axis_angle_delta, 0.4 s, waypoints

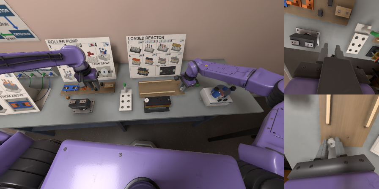R 552 -253 36, 0 0 -100, 91 42 0, 25. L 425 308 161, 0 0 -100, 15 -99 0, 25. Base. Head 5 59. Camera 119 6 620, 52 5 -85, 9 -100 0

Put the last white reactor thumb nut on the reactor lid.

right position: -0.7 0.7 8.8; rotation: 0.02 -0.03 1.00 5.6; gripper: 1.9
left position: 0.0 0.0 0.0; rotation: -0.05 -0.75 -0.66 0.6
base: 0.0 0.0 0.0
